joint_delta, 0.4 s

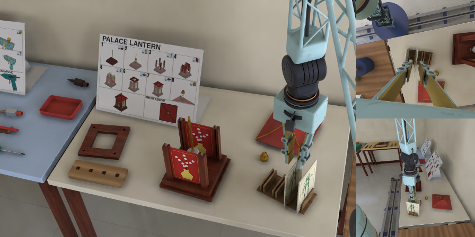R joints 59 37 142 -4 2 -127, 275 -413 189, 0 0 -100, 95 -30 0, 24. Torso joints 235. Base. Camera 166 568 1318, 31 -65 -70, -94 -34 -10

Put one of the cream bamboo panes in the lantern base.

R504532499539468456500 B500500500
